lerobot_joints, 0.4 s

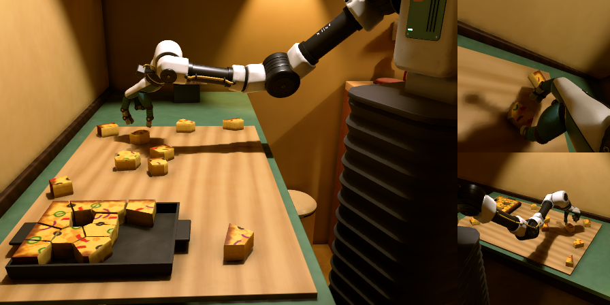R joints 30 33 65 5 -69 39, 531 -574 78, 0 0 -100, 64 -77 0, 54, tips 15 12 125, 23 81 125, 6 81 125, -10 40 66, -21 39 60. Torso joints 423. Base. Camera 777 632 439, -38 -85 -36, -91 40 1
{"j1.pos": 30.5, "j2.pos": 32.8, "j3.pos": 65.5, "j4.pos": 5.1, "j5.pos": -69.5, "j6.pos": 39.5, "grip.pos": 56, "thumb_x.pos": 15.1, "thumb_y.pos": 12.3, "thumb_z.pos": 124.6, "index_x.pos": 23.4, "index_y.pos": 80.9, "index_z.pos": 125.1, "middle_x.pos": 6.5, "middle_y.pos": 81.3, "middle_z.pos": 125.0, "ring_x.pos": -9.8, "ring_y.pos": 40.5, "ring_z.pos": 65.7, "little_x.pos": -21.4, "little_y.pos": 39.1, "little_z.pos": 59.8, "t1.pos": 422.5, "forward.pos": 0.0, "left.pos": 0.0, "turn_left.pos": 0.0}

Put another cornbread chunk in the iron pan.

{"j1.pos": 29.9, "j2.pos": 31.4, "j3.pos": 61.1, "j4.pos": 3.6, "j5.pos": -64.6, "j6.pos": 40.1, "grip.pos": 56, "thumb_x.pos": 14.9, "thumb_y.pos": 11.9, "thumb_z.pos": 124.6, "index_x.pos": 23.4, "index_y.pos": 80.6, "index_z.pos": 125.1, "middle_x.pos": 6.5, "middle_y.pos": 80.9, "middle_z.pos": 125.0, "ring_x.pos": -9.8, "ring_y.pos": 40.5, "ring_z.pos": 65.8, "little_x.pos": -21.2, "little_y.pos": 39.1, "little_z.pos": 59.8, "t1.pos": 422.5, "forward.pos": -0.2, "left.pos": -0.1, "turn_left.pos": 0.0}
